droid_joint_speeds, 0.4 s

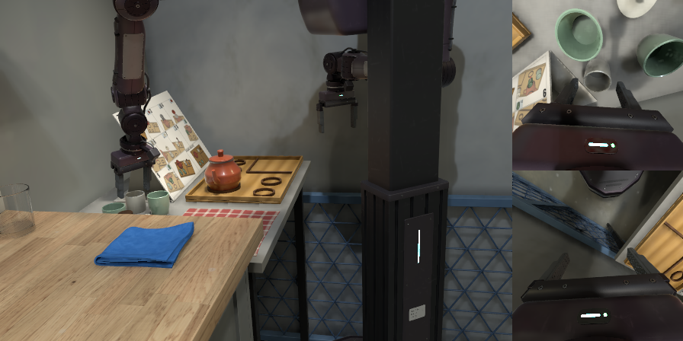R joints -4 1 -14 99 0 -95 13, 421 -137 132, 0 0 -100, 0 100 0, 110. L joints 41 79 -95 80 -23 -5 112, 356 551 65, 23 9 -97, -37 93 0, 72. Torso joints 930. Base. Camera -1028 701 515, 89 -33 -30, -37 -93 -7

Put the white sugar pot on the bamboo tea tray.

[0.00, 0.00, 0.00, 0.00, 0.00, 0.00, 0.00, 0.00, -0.12, -0.21, -0.02, -0.27, 0.13, 0.06, 0.00, 0.35, 0.000, 0.000, 0.000, 0.000]
